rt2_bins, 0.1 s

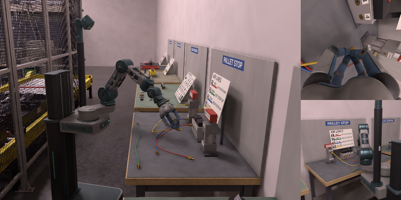R 700 -71 102, 62 -25 -75, 26 -83 49, 5, tips 0 -14 157, 6 0 158, 0 10 158, -10 0 158. Base. Camera 891 -1670 670, -21 95 -24, 97 22 1

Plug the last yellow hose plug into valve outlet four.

0 135 134 125 129 129 141 255 128 128 128 127 128 127 128 128 127 129 128 126 128 128 128
